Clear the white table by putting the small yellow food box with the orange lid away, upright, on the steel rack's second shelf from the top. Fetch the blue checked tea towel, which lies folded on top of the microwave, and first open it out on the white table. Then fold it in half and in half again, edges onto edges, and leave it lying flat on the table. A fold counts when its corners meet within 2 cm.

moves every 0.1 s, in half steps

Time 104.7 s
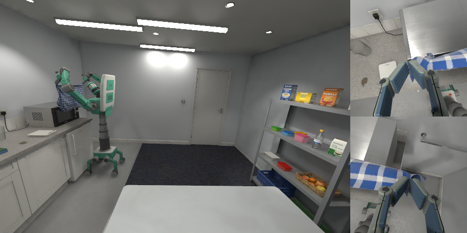C514 R099530828437577496494500600004e163536893 L108530688437577496494500600003e184540639

R523510502 L522510501
L509502502500500497500
R502498501
hold
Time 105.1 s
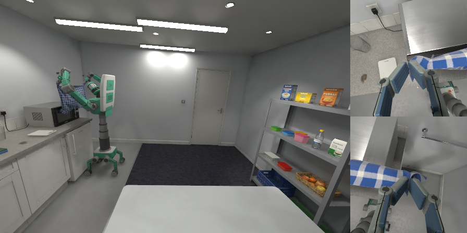C514 R102532828438578496494500600004e164536894 L110531688439579496494500600003e185541638

hold
hold
hold
R503498500
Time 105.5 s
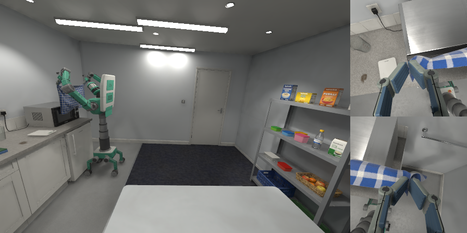C514 R101532828438579496494500600004e164536894 L110531688439579496494500600003e185541638

hold
hold
hold
hold
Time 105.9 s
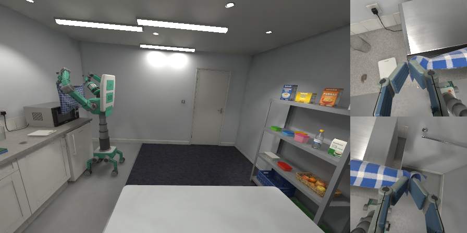C514 R101532828438579496494500600004e164536894 L110531688439579496494500600003e185541638

hold
B499502501
B497507504
B493513508
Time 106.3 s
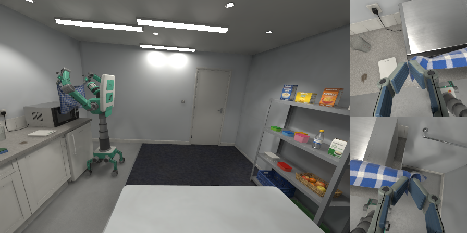C514 R101532827438579495493501600004e164536893 L110531688439579495493501600003e186541637

B490519512
B488524515
B485529518
R504494488 B482534521
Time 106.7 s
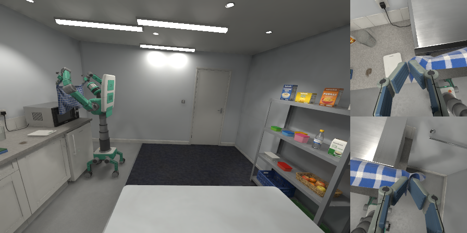C514 R105532814439579493489501599004e164536882 L120531675439579493489501599003e197541627

B479538525
B477542528
B474546530
B472550533
